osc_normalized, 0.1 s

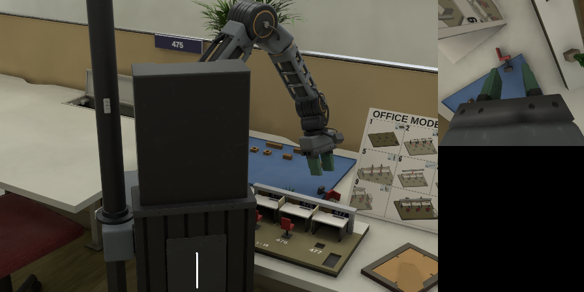R 188 -421 95, -28 -15 -95, -47 88 0, 40. Base. Camera -1267 136 812, 91 -16 -39, -17 -99 0

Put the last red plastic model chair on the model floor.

[0.016, -0.010, -0.056, -0.001, -0.001, 0.035, 0.15, 0.000, 0.000, 0.000]
